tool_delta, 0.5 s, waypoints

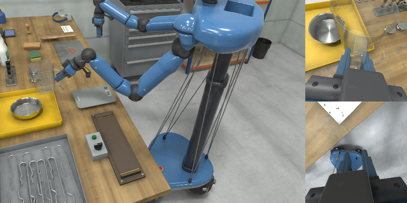R -278 803 1704, 1 100 -5, 7 5 100, 26. L -411 815 1169, -74 67 2, 4 1 100, 26. Camera 1879, 7 62 78, 99 -11 0

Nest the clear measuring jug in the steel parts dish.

R500500500500500500500 L528404548513501489474
